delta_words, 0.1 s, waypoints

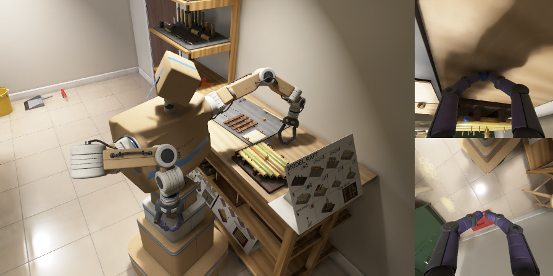R -125 838 593, -7 100 -3, 100 7 3, 3, tips 0 -10 146, 0 10 146. L 453 993 1291, -20 93 -31, 82 -1 -57, 15, tips 0 17 147, 0 -15 147. Base. Camera 1010, 0 60 80, 100 -1 0

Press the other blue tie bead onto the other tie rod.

R right 0 tipaway 0 close 1i500500500 L left 2 down 2 tipleft 1 close 15t500492499i500506500 B501500500
